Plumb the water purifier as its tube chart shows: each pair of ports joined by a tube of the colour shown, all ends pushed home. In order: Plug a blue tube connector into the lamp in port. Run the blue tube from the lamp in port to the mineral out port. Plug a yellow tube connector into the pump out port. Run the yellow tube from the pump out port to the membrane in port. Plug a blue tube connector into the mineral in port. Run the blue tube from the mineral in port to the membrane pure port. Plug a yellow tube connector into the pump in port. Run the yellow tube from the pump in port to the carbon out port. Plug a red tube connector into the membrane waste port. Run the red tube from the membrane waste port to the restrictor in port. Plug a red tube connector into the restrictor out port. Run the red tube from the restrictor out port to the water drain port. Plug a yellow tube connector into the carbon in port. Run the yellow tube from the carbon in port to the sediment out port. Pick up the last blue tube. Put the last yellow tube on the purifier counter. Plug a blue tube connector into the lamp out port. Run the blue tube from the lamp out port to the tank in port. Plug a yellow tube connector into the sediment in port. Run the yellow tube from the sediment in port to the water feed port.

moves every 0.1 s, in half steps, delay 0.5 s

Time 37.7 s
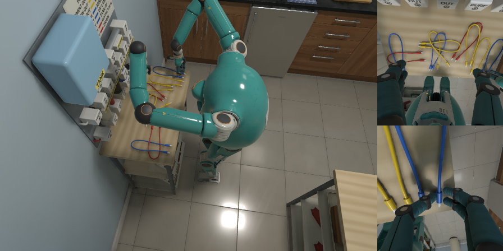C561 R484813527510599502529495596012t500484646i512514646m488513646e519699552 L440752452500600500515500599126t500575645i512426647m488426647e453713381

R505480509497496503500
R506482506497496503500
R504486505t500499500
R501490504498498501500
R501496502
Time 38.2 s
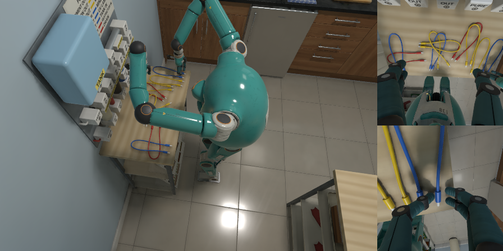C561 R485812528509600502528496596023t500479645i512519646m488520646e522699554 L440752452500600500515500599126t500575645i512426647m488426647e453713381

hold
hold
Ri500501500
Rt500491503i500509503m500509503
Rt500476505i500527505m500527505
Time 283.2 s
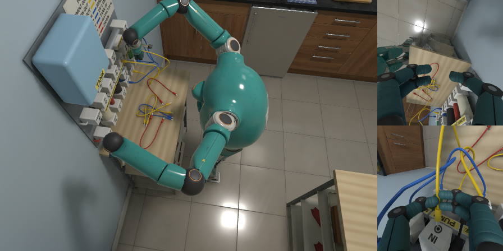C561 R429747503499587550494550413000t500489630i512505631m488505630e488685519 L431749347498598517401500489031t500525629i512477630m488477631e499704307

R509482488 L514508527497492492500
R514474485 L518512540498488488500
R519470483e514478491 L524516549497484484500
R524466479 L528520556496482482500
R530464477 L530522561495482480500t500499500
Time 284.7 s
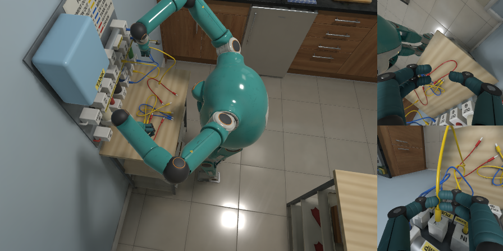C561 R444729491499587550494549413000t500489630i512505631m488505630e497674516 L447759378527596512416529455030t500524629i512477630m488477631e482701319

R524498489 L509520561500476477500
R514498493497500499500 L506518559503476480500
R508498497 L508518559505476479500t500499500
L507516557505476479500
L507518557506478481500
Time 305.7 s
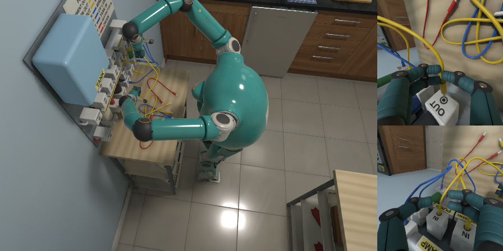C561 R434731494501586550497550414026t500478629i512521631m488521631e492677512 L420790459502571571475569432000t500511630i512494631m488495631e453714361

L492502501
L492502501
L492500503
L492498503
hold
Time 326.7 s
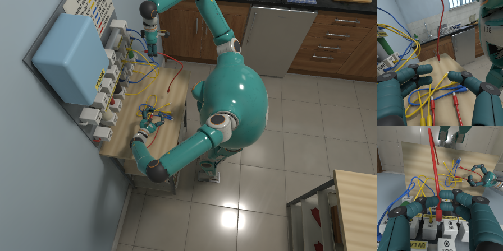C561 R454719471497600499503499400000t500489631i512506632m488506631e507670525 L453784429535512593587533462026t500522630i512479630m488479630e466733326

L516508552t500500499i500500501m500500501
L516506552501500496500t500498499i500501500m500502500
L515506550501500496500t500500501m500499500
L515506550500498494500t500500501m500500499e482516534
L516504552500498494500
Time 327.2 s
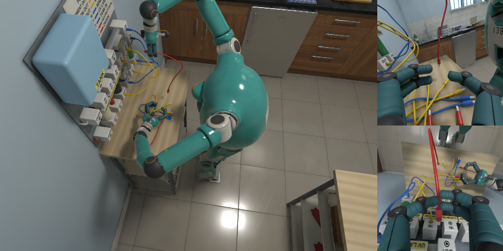C561 R454719471497600499503499400000t500489631i512506632m488506631e507670525 L457786441536510593588529463026t500522630i512479630m488479630e461738332

L518504551
L518504551501498496500
L518504551m500500501
L515506550501500497500
L513504544
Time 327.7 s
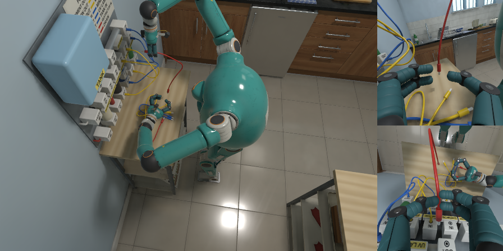C561 R454719471497600499503499400000t500489631i512506632m488506631e507670525 L461788456536508593590525463024t500521630i512480630m488480630e457743342

L513504536499500498500
L509502526
L506502517
L503502509
hold
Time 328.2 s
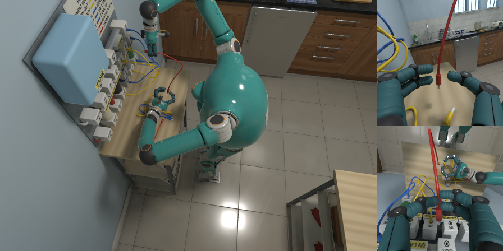C561 R454719471497600499503499400000t500489631i512506632m488506631e507670525 L466789470536507593591522464024t500521630i512480630m488480631e454749351

hold
hold
L499498498498498501500t500499500m500501500
L499498498497498503500
L499498498496500506500t500498499i500502500m500502499
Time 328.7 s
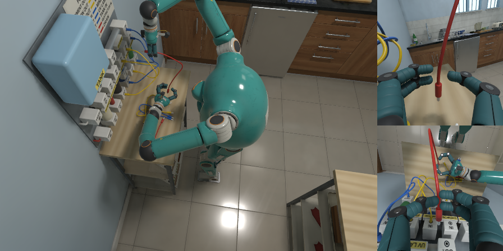C561 R454719471497600499503499400000t500489631i512506632m488506631e507670525 L468790475536507593591521464024t500521630i512480630m488480631e453751355

L499500496494500506500t500499500m500502500
L499500496495498504500t500498499m500502499
L499498498497498503500t500497499i500502499m500503499
Lt500499500i500501500m500501500
L500500500
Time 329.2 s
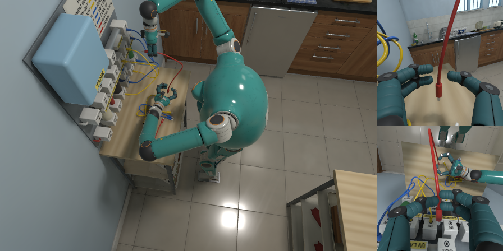C561 R454719471497600499503499400000t500489631i512506632m488506631e507670525 L468789475535509593591522464023t500520630i512480630m488480631e453749354

Lt500501501i500500501m500499501
Lt500496500i500504500m500505500
Lt500496500i500505500m500505500
Lt500495500i500505500m500505500
Lt500497500i500505500m500505500
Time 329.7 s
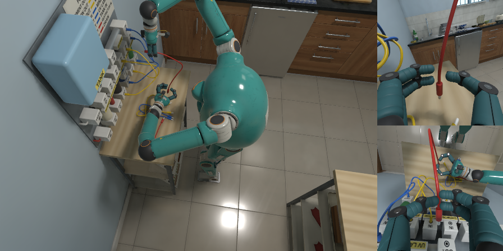C561 R454719471497600499503499400000t500489631i512506632m488506631e507670525 L468789474533513593590524464018t500518629i512483630m488483630e453747353

Lt500497500i500505500m500505500
Lt500497500i500505500m500505500
Lt500496500i500505500m500505500
Lt500496500i500505500m500505500
Lt500495500i500505500m500505500
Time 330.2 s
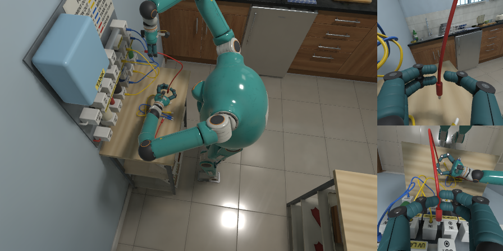C561 R454719471497600499503499400000t500489631i512506632m488506631e507670525 L468789474534513593590524464009t500514629i512488631m488488631e453748353

Lt500500499i500506499m500506499
Li500507499m500507499
Li500507498m500502498
Lt500494497i500503497m500503497
Lt500491496i500503496m500504496
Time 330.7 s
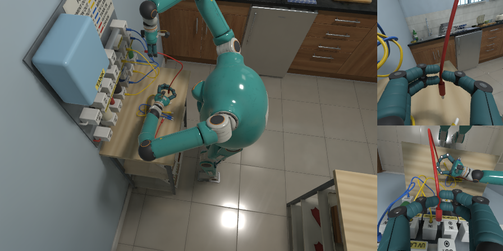C561 R454719471497600499503499400000t500489631i512506632m488506631e507670525 L468789474534513593590524464002t500511631i512492632m488493632e453748353

Lt500490495i500504496m500506496
hold
hold
hold
L498492494499502504500
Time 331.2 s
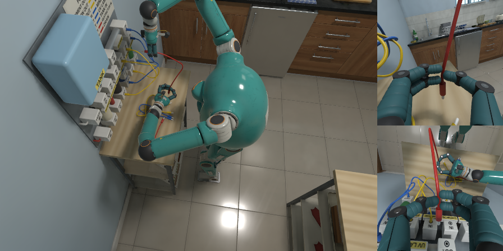C561 R454719471497600499503499400000t500489631i512506632m488506631e507670525 L468789474534513593590524464001t500512630i512494632m488494631e453748353

L496484489500502511500
L494476483500502519500
L493472479500504523500
L489470476500504525500
L488468477499506528500
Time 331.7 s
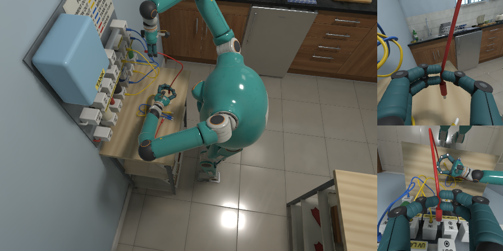C561 R454719471497600499503499400000t500489631i512506632m488506631e507670525 L468789474534513593590525464000t500511630i512494631m488495631e453747353

L484466478500506530500
L483468481501506532500
L484472484500506530500
L484472491500504530500
Rt500505497i500496497m500497498 L483472495500504530500
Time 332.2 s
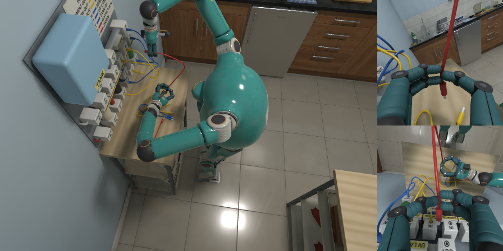C561 R454719471497600499503499400000t500489631i512506632m488506631e507670525 L465781468533521592581544461000t500511630i512494631m488495631e454735348

L482472498500506530500
Rm500497499 L480472498500506530500
L478474499500504530500
L475474502500504530500
L473474503500504530500
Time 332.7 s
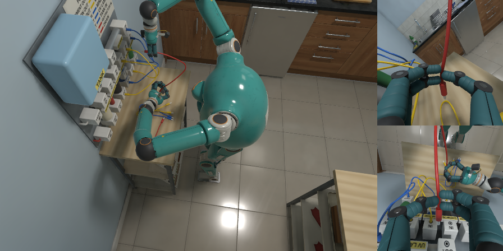C561 R454719471497600499503499400000t500489631i512506632m488506631e507670525 L460773464530529591563566458000t500511630i512494631m488495631e456724345

L471476502500504530500
L469480502500504530500
L469484502500506530500
L467488503501506532500
L466494506501504532500
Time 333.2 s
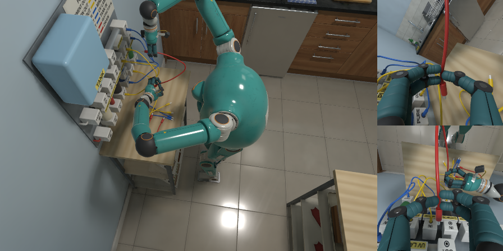C561 R454719471497600499503499400000t500489631i512507632m488506631e507670525 L454766465525537590539581456000t500511630i512494631m488495631e457714346

L466498512500504530500
L466504523499504528500
L465510532501504527500
L464514536500504525500
L465516538499502522500
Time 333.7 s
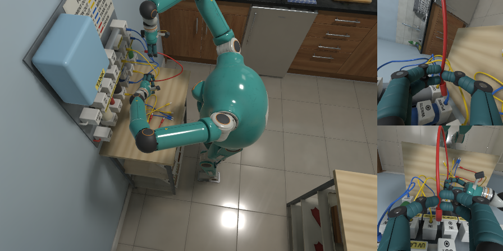C561 R454719471497600499503499400000t500489631i512507632m488506631e507670525 L445762466517542589512589455000t500511630i512494631m488495631e458710348

L465516538500502519500
L466518535500502519500
L470520528502502516500
L476520521500502513500
L484518514499500509500
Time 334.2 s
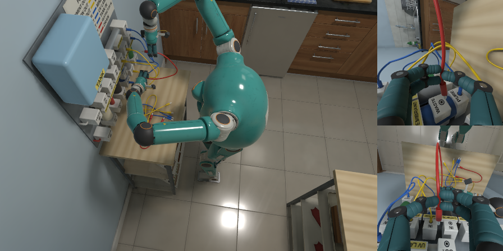C561 R454719471497600499503499400000t500489631i512507632m488506631e507670525 L435765474510546588488589455000t500511630i512494631m488495631e454712357

L489510510
L493506505501500502500
hold
hold
Rm500497498
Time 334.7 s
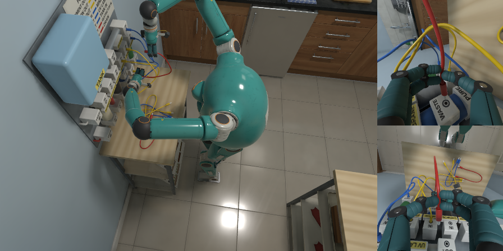C561 R453719471497600499503499400000t500489631i512507632m488506631e507670525 L428770482506546588476587456000t500511630i512494631m488495631e452717365

Ri500495497
hold
hold
Rt500506496m500496498 L498500501
L494500502
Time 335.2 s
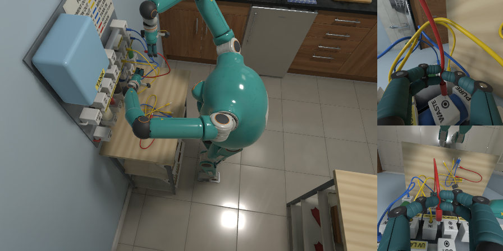C561 R454719471497600499503499400000t500489631i512507632m488506631e507670525 L427771482506546589475586456000t500511630i512494631m488495631e451718366

L491500503
L491500503499500503500
L492500503
Ri500494497 L492500501
L492500501
L491500503
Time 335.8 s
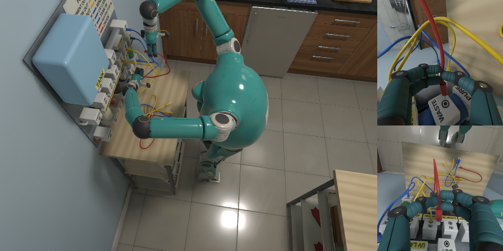C561 R454719471497600499503499400000t500489631i512507632m488506630e507670525 L426771482506546589475586456000t500511630i512494631m488495631e451718367

L491500503
Rt500507496i500494496 L490500501
L492500501
L494500502
L492500503
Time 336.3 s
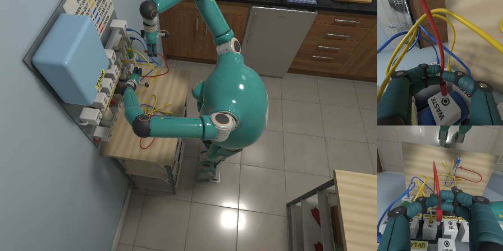C561 R454719471497600499503499400000t500489631i512506632m488506630e507670525 L423771483505547588474586456000t500511630i512494631m488495631e451718368

Rm500495498 L492500501
L492500501
hold
hold
hold
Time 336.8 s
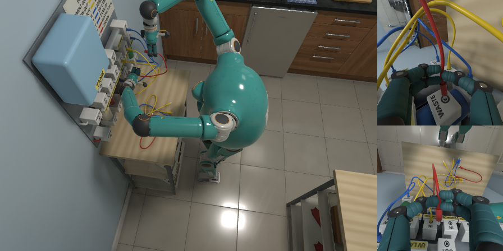C561 R454719471497600499503499400000t500490631i512506632m488506630e507670525 L421771484505547588474586456000t500511630i512494631m488495631e451719369

Rt500507495
L494500500
L489500500
Rt500508495 L485500499
L485500499501500502500
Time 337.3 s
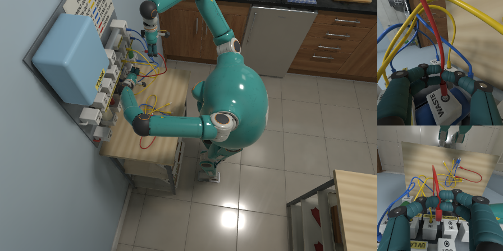C561 R454719471497600499503499400000t500490631i512506632m488506630e507670525 L420771484505547588474586456000t500511630i512494631m488495631e451720370

L483500500
L480500498
L485500499
L483500500
L480500498
L478500499
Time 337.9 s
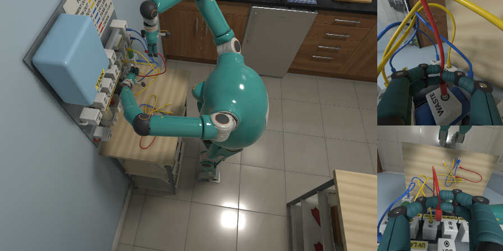C561 R454719471497600499503499400000t500490631i512506632m488506630e507670525 L419771484506547588473586456000t500511630i512494631m488495631e450720371

L478500497
L478500497
hold
L476500498
hold
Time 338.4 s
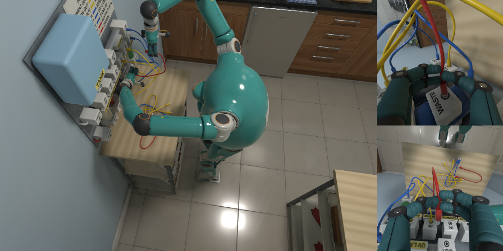C561 R454719471497600499503499400000t500490631i512506632m488506630e507670525 L418771484506547588473586456000t500511630i512494631m488494631e450721371

hold
hold
L476500498
hold
hold
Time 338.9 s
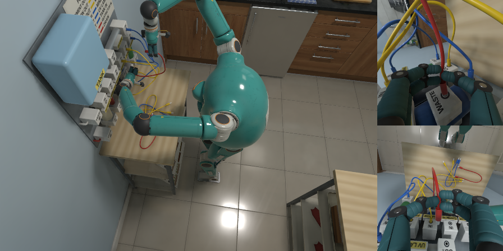C561 R454719471497600499503499400000t500490631i512506632m488506630e507670525 L418771484506547588473586456000t500511630i512494631m488494631e450721371

hold
L476502498
hold
hold
hold
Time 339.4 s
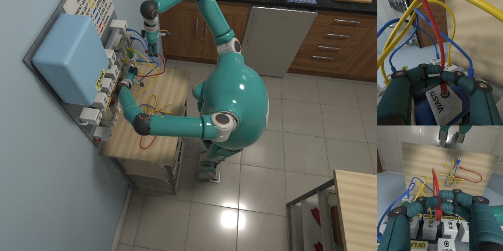C561 R454718471496600499503499400000t500490631i512506632m488506630e507670525 L418771484506547588473586456000t500510630i512494631m488494631e450721371

hold
L480502498
L478502499
L478502497
L476502498
L476502498
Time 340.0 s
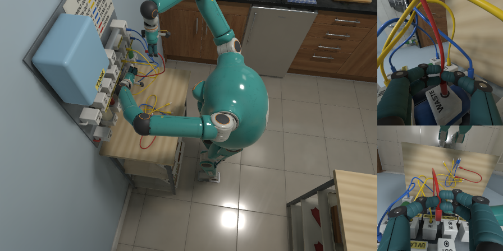C561 R454719471497600499503499400000t500490631i512506632m488506630e507670525 L417771484506547588473586456000t500510630i512494631m488494631e450721372

L475502496
L473504497
hold
L474502499
hold
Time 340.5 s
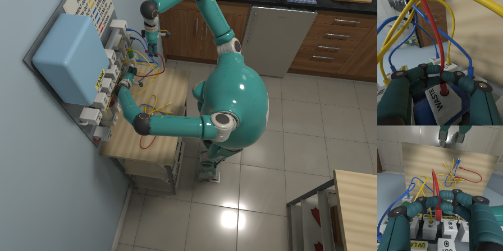C561 R454718471496600499503499400000t500490631i512506632m488506630e507670525 L417771484506547588473586456000t500510630i512494631m488494631e450721372

L475502500
hold
L472502499
L474500499
hold
L473502497
hold
Li500506497
Rm500495498
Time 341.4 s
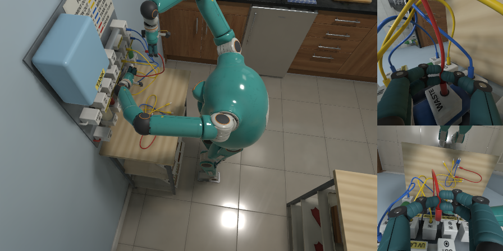C561 R454718471496600499503499400000t500490631i512506632m488506630e507670525 L416771484506547588473586456000t500510629i512494631m488494630e450722372

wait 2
L478502497
L488502496
L496502495
L501502496
L503500497
L508500497
